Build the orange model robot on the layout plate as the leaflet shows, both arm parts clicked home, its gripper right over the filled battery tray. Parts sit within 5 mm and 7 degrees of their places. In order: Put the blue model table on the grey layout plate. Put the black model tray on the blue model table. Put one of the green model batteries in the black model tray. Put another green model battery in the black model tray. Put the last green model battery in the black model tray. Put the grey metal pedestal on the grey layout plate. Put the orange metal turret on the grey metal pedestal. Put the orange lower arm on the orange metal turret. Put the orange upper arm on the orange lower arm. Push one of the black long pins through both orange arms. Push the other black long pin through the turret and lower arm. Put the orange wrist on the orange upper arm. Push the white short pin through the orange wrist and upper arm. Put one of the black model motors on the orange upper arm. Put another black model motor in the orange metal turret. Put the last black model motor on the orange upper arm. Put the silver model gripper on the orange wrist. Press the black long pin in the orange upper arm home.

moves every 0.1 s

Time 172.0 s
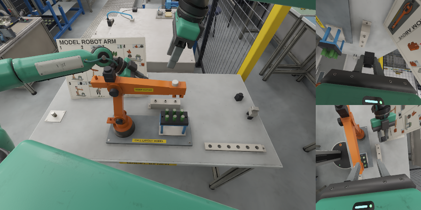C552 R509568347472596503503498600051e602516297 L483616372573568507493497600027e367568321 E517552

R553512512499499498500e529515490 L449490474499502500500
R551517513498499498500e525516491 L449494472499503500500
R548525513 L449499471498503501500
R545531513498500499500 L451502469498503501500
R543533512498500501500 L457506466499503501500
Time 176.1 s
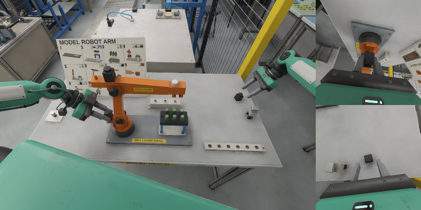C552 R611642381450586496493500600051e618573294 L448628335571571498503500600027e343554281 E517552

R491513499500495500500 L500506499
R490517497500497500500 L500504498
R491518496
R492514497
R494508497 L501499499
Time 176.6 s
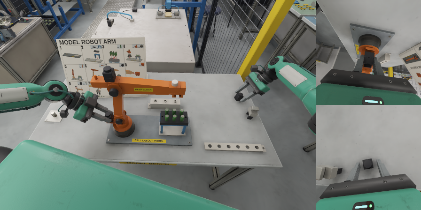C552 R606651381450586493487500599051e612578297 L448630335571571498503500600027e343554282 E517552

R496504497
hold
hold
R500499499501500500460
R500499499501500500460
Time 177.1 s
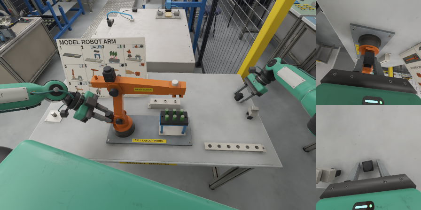C552 R605652381450587494487500599041e613579296 L448630335571571498503500600027e343554282 E517552

R500499498500500500460
hold
hold
hold
L501501499
L500503498
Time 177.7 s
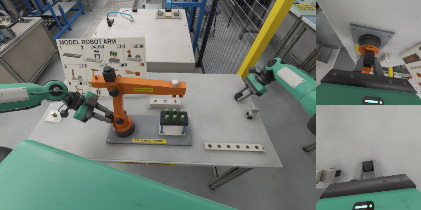C552 R605652381450587494487500599027e612579296 L448631335571571498503500600027e343554282 E517552

L500504498
L501502499500500500515
L501501499500500500513
hold
hold
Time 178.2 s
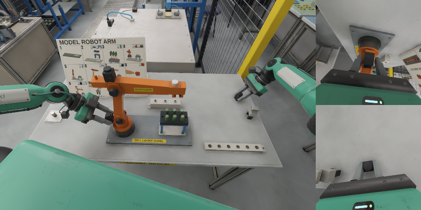C552 R605652381450587494487500599027e612579296 L448632335571570498503500600041e343555283 E517552

R500497498 L500497499
R498490497e504492500 L494492499
R494481496 L486485499500500501500
R484472493500501499500 L480481498500500503500
R473466489 L477479498500500506500
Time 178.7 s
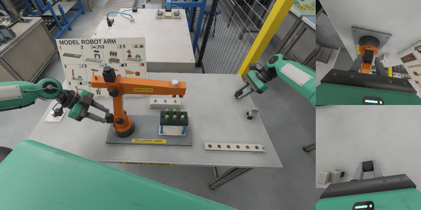C552 R602645380451587494488500599027e619574293 L443627335570572498503500600041e342551277 E517552

R463463487 L472479498501500511500
R457462488500500500500e514477492 L467479497501500516500
R455463488 L463477495501500518500
R455465487 L462476493501501518500e497492478
R455467486500500500500 L466478493501500517500
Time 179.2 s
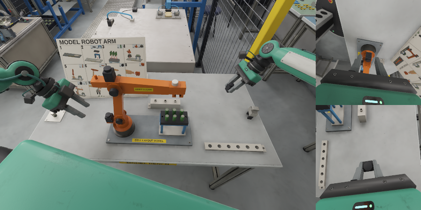C552 R580627374452588494489500599027e628562287 L425616334548588499503499600041e340544265 E517552

R455467485 L474482493500500514500
R454469485e497484504 L482487494499500511500
R454470485 L488491496499500507500
R453470485 L493494498500500504500
R453469485500500500500e489482510 L496496498500500503500
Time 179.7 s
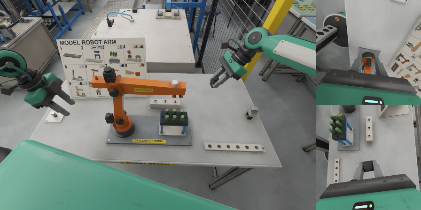C552 R555611367452588495489500599027e627554289 L415610332532595499503500600041e340542261 E517552

R455469486e486480512
R456468486e485482512
R456469486e484484512
R455470486e482482512
R455470485e480480512
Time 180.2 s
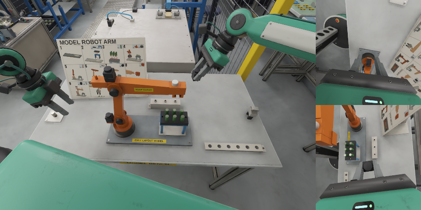C552 R530595360453588494489500599027e620543294 L415609332531595499503500600041e340542261 E517552

R456468485
R455467486
R454468487
R454469488500501501500e471480513
R455468488e470478511
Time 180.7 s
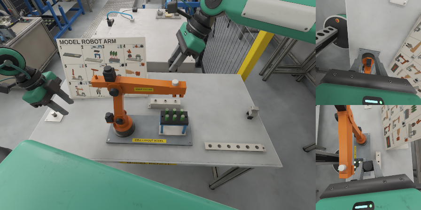C552 R506578353453588495490500599027e607532301 L415609332531595499503500600041e340542261 E517552

R455467487501501501500e469479510
R455465486e468479508
R455464486501500502500e467479507
R454466485502500502500e466480506
R452471484502501502500e465482505
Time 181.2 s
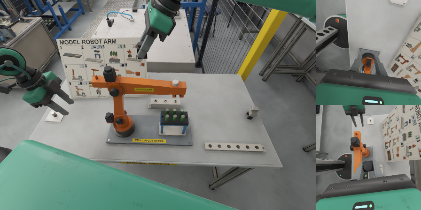C552 R481560347451587497490499600027e590520304 L415609332531595499503500600041e340542261 E517552

R451477483502501502500e463484504
R450488481502501502500e462487504
R449498479502502501500e461490503
R456508479e465494503
R466516482501501500500
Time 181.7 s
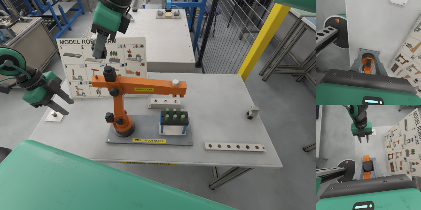C552 R455556337450587500493496600027e571513306 L415609332531595499503500600041e340542261 E517552

R481521489501501500500
R492522495500503500500
R498514499498505500500
R501506499497506500500
R501502498497505500500
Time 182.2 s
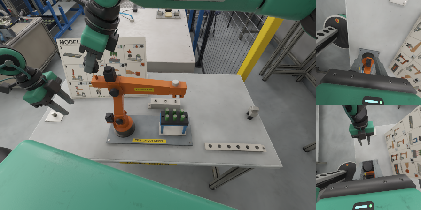C552 R449565335450587502500498600027e566514307 L415609332531595499503500600041e340542261 E517552

R501501498497504500500
R500502499
R501503499
R501502499
hold
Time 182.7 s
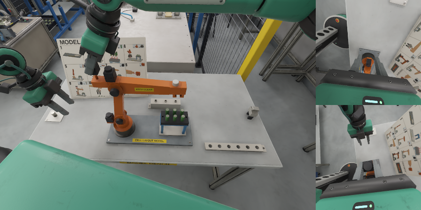C552 R449567335450587501503500600027e566515308 L415609332531595499503500600041e340542261 E517552

R500500498
hold
hold
hold
R502503499500500501500e500500500
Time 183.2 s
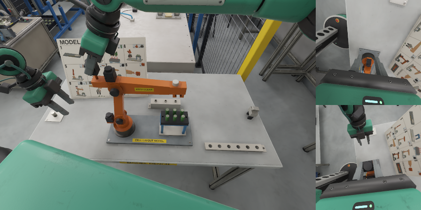C552 R449567335450587501503500600027e566515308 L415609332531595499503500600041e340542261 E517552

R502507500e500502501
R501509500
R500508499
R500506498
R501504498501501500500
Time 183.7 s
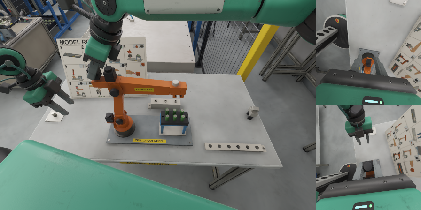C552 R449572336450586501503500600027e566517308 L415609332531595499503500600041e340542261 E517552

R501502498
hold
hold
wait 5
R501502499
R501504499
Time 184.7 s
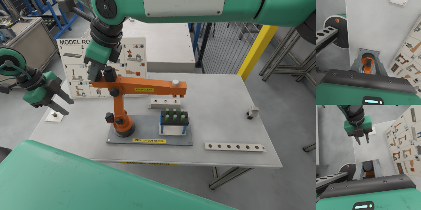C552 R449573336450586502504500600027e566516308 L415609332531595499503500600041e340542261 E517552

R500504498
R500502498500500500514
R500501498500500500513
hold
hold
